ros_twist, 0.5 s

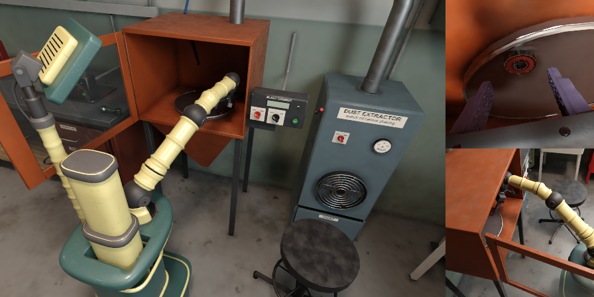R 741 -140 974, 40 33 -86, -64 77 0, 66. Camera -510 -498 1636, 77 21 -60, 29 -96 3

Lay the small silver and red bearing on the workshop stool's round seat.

twist: {linear: {x: 0.031, y: 0.031, z: -0.057}, angular: {x: 0.00, y: 0.00, z: 0.00}}
gripper: {position: 0.066}
